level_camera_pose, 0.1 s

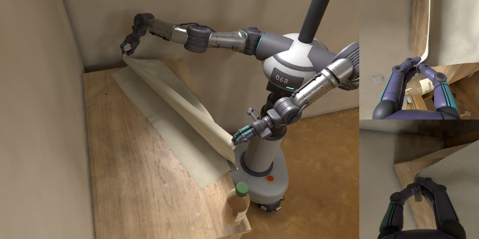R -222 820 998, -55 84 -5, 83 55 7, 0, tips 0 -3 96, 8 1 96, -8 1 98. L 173 759 520, -84 44 -32, 42 90 15, 0, tips 0 2 96, 8 -2 97, -8 0 97. Camera 1790, 0 78 62, 100 0 0
R445705500445584495583555507000t500500500i500500500m500500500 L543690380416544468542590515000t500500500i500500500m500500500

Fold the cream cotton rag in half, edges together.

R440712497447585494584553508000t500527476i500480486m500476483 L537698375417544465540590517000t500472474i500524483m500525481
